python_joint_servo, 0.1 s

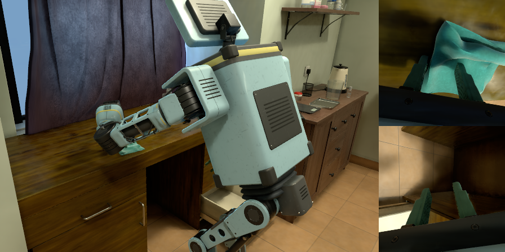R joints 10 50 -42 111 -8 -24 -40, 332 -224 605, 61 37 -70, 66 24 71, 36. L joints 80 30 -55 80 63 -92 33, 566 197 776, -2 -14 -99, -11 -98 14, 44. Torso joints 401. Base. Camera -560 934 1399, 63 -69 -36, -73 -68 4
right.servo_j([0.182, 0.867, -0.724, 1.946, -0.146, -0.414, -0.704])
right.gripper.move(0.036)
left.servo_j([1.394, 0.525, -0.967, 1.404, 1.103, -1.611, 0.575])
left.gripper.move(0.044)
torso.move(0.401)
base.move(0.000, 0.000, 0.000)

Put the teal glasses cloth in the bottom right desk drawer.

left.servo_j([1.398, 0.527, -0.965, 1.407, 1.105, -1.615, 0.575])
